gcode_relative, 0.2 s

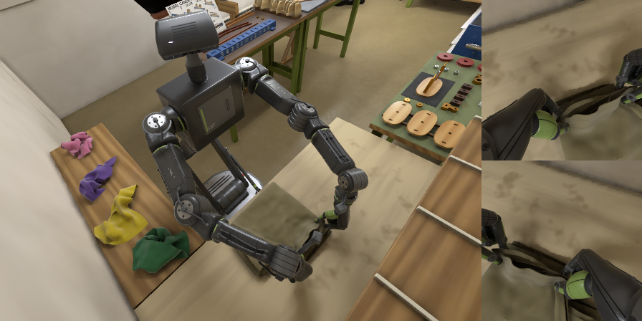R 611 -156 61, -51 38 -77, 83 -1 -56, 0, tips 14 38 126, 16 55 126, 6 45 64, -10 43 57, -22 41 51. L 612 -10 60, -52 -37 -77, -83 0 56, 0, tips 14 -36 126, 16 -52 126, 6 -45 64, -10 -43 56, -22 -42 51. Base. Camera 684 -371 864, -49 37 -79, 70 71 -10

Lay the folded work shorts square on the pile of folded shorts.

T1 G91 G1 X1.1 Y0.2 Z1.7 A0.0 B0.0 C0.0 S13.3
T1 M100 (thumb) -0.6 -19.0 1.9
T1 M100 (index) -2.0 18.0 1.4
T1 M100 (middle) 0.0 -0.6 3.7
T1 M100 (ring) 0.6 -1.9 4.4
T1 M100 (little) 0.5 -1.2 4.0
T2 G91 G1 X0.5 Y-0.1 Z1.8 A0.0 B0.0 C0.0 S14.2
T2 M100 (thumb) -0.5 17.9 1.8
T2 M100 (index) -1.7 -20.0 1.7
T2 M100 (middle) 0.0 1.1 4.5
T2 M100 (ring) 0.1 0.8 5.4
T2 M100 (little) 0.5 0.9 5.7
